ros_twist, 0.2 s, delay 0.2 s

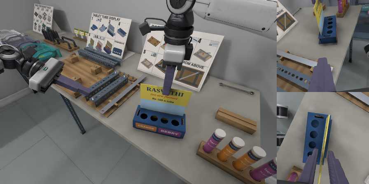R 502 -4 187, 2 0 -100, 100 -4 2, 24. L 471 301 139, 17 -80 -57, -99 -14 -10, 0. Base. Camera 152 19 472, 73 16 -67, 22 -98 0

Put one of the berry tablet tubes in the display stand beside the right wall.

right_twist: {linear: {x: -0.122, y: -0.184, z: 0.012}, angular: {x: 0.00, y: 0.02, z: -0.37}}
right_gripper: {position: 0.034}
left_twist: {linear: {x: 0.000, y: 0.000, z: 0.000}, angular: {x: 0.00, y: 0.00, z: 0.00}}
left_gripper: {position: 0.000}
cmd_vel: {linear: {x: 0.000, y: 0.000}, angular: {z: 0.00}}
